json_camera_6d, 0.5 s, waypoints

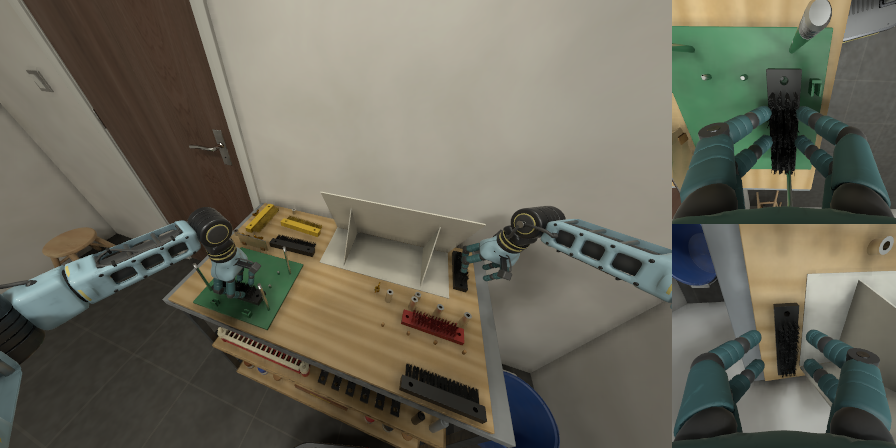R 407 128 652, -9 60 80, -93 -34 15, 46, tips 19 -31 131, 19 31 131, -19 31 131, -19 -31 131. L -264 171 618, 0 75 66, -32 63 -71, 24, tips 19 20 130, 19 -21 130, -19 -21 130, -19 20 130. Base. Head 4 41. Camera 627, 0 -75 -66
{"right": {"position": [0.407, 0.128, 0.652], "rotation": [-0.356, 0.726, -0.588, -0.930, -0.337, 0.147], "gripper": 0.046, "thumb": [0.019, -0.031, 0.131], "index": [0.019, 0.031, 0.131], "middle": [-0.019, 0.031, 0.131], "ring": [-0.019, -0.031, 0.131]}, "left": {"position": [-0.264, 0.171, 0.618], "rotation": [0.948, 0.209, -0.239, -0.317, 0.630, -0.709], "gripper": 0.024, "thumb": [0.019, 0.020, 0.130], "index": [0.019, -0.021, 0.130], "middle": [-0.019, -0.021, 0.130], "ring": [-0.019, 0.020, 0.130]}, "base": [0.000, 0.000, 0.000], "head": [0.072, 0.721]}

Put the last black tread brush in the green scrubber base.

{"right": {"position": [0.400, 0.149, 0.696], "rotation": [-0.354, 0.768, -0.534, -0.926, -0.370, 0.081], "gripper": 0.046, "thumb": [0.019, -0.031, 0.130], "index": [0.019, 0.031, 0.131], "middle": [-0.019, 0.031, 0.132], "ring": [-0.019, -0.031, 0.132]}, "left": {"position": [-0.264, 0.171, 0.618], "rotation": [0.948, 0.209, -0.239, -0.317, 0.630, -0.709], "gripper": 0.010, "thumb": [0.019, 0.009, 0.127], "index": [0.019, -0.002, 0.124], "middle": [-0.019, -0.003, 0.124], "ring": [-0.019, 0.002, 0.124]}, "base": [0.000, 0.000, 0.000], "head": [0.072, 0.721]}
